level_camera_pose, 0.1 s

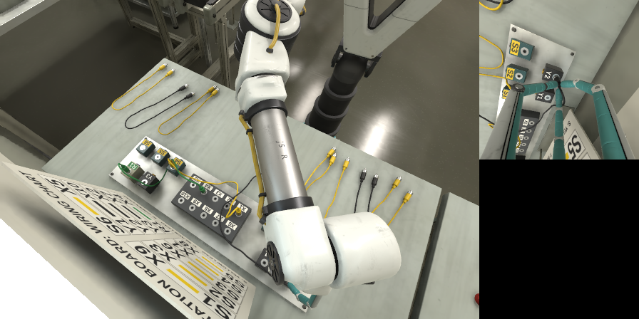R 101 590 0, -11 99 -12, -65 -16 -74, 7, tips 0 -10 200, 9 5 200, -9 5 199. Base. Camera 688, -2 89 46, 100 2 0
R525648250489599488435484426007t500500500i500500500m500500500 B500500500

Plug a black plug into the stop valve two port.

R525648250489599488435484426002t500499499i498499499m504498500
